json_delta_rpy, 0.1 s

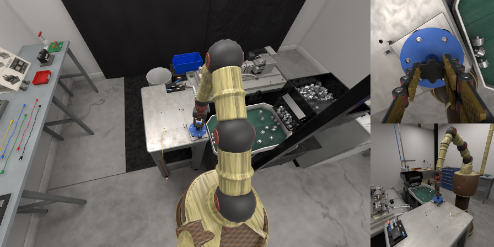R 553 -106 100, 0 0 -100, -52 -86 0, 38. Base. Camera 44 169 1039, 50 -17 -85, -32 -95 0

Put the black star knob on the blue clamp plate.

{"arm": {"position": {"x": 1.4, "y": 0.2, "z": -0.6}, "grip": 0.00}}
